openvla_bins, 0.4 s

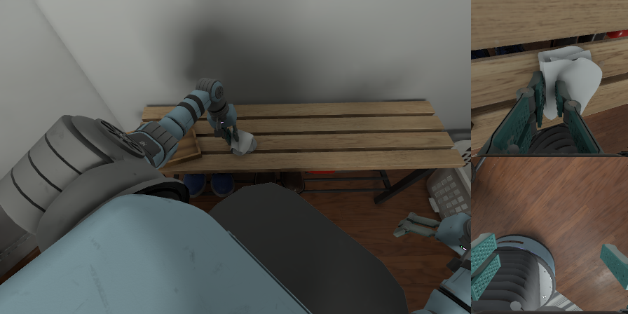R 449 217 551, 1 50 86, 72 59 -35, 120. L -10 -70 840, 27 50 82, 96 -7 -27, 13. Camera 1188, -1 -50 -86

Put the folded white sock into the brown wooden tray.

128 128 128 128 128 128 255 127 130 129 128 128 128 20
